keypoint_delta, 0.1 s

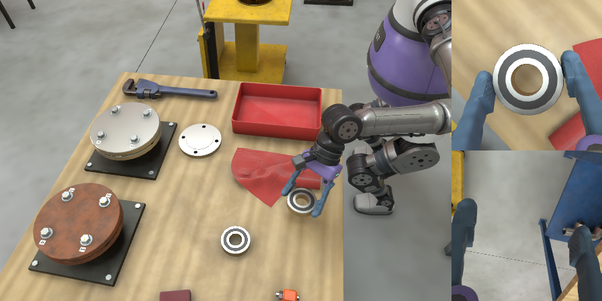R 260 608 1238, 0 100 0, -20 0 -98, 100. L 138 738 450, -36 85 -38, -72 0 69, 72. Camera 809, -5 77 64, 100 6 0

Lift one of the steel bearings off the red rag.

R500500500 L514522481513499484491499510
